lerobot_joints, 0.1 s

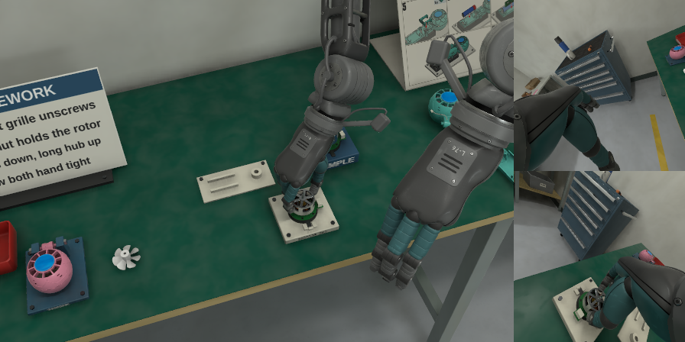R joints -2 34 -50 77 -27 -32 82, 363 -251 49, 2 -1 -100, 100 -4 2, 26, tips 16 18 124, 14 74 125, 7 45 63, -10 43 56. L joints 27 18 -66 99 -2 -79 68, 460 -8 292, 0 0 -100, -100 0 0, 96, tips 15 12 123, 21 -106 124, 4 -106 125, -13 -107 122. Torso joints 694. Base. Camera 820 129 829, -44 -47 -76, -69 72 -5
{"right_j1.pos": -2.1, "right_j2.pos": 34.3, "right_j3.pos": -50.2, "right_j4.pos": 76.9, "right_j5.pos": -26.6, "right_j6.pos": -31.7, "right_j7.pos": 82.3, "right_grip.pos": 27, "right_thumb_x.pos": 15.8, "right_thumb_y.pos": 18.5, "right_thumb_z.pos": 123.9, "right_index_x.pos": 14.4, "right_index_y.pos": 74.4, "right_index_z.pos": 125.0, "right_middle_x.pos": 6.5, "right_middle_y.pos": 44.9, "right_middle_z.pos": 62.8, "right_ring_x.pos": -9.8, "right_ring_y.pos": 43.4, "right_ring_z.pos": 55.6, "left_j1.pos": 27.0, "left_j2.pos": 17.9, "left_j3.pos": -66.3, "left_j4.pos": 99.1, "left_j5.pos": -2.2, "left_j6.pos": -78.7, "left_j7.pos": 67.9, "left_grip.pos": 100, "left_thumb_x.pos": 15.0, "left_thumb_y.pos": 12.0, "left_thumb_z.pos": 123.1, "left_index_x.pos": 21.1, "left_index_y.pos": -105.6, "left_index_z.pos": 124.2, "left_middle_x.pos": 4.0, "left_middle_y.pos": -106.2, "left_middle_z.pos": 125.3, "left_ring_x.pos": -12.6, "left_ring_y.pos": -106.9, "left_ring_z.pos": 121.5, "t1.pos": 694.0, "forward.pos": 0.0, "left.pos": 0.0, "turn_left.pos": 0.0}

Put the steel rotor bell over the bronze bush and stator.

{"right_j1.pos": -2.6, "right_j2.pos": 36.2, "right_j3.pos": -50.3, "right_j4.pos": 80.7, "right_j5.pos": -24.5, "right_j6.pos": -33.5, "right_j7.pos": 81.0, "right_grip.pos": 66, "right_thumb_x.pos": 15.8, "right_thumb_y.pos": -8.0, "right_thumb_z.pos": 124.0, "right_index_x.pos": 15.4, "right_index_y.pos": 101.4, "right_index_z.pos": 125.1, "right_middle_x.pos": 6.5, "right_middle_y.pos": 44.2, "right_middle_z.pos": 69.2, "right_ring_x.pos": -9.8, "right_ring_y.pos": 40.7, "right_ring_z.pos": 62.4, "left_j1.pos": 27.0, "left_j2.pos": 17.9, "left_j3.pos": -66.3, "left_j4.pos": 99.0, "left_j5.pos": -2.2, "left_j6.pos": -78.7, "left_j7.pos": 68.0, "left_grip.pos": 100, "left_thumb_x.pos": 15.0, "left_thumb_y.pos": 12.0, "left_thumb_z.pos": 123.1, "left_index_x.pos": 21.1, "left_index_y.pos": -105.6, "left_index_z.pos": 124.2, "left_middle_x.pos": 4.0, "left_middle_y.pos": -106.2, "left_middle_z.pos": 125.3, "left_ring_x.pos": -12.6, "left_ring_y.pos": -106.9, "left_ring_z.pos": 121.5, "t1.pos": 694.1, "forward.pos": 0.1, "left.pos": 0.0, "turn_left.pos": 0.0}
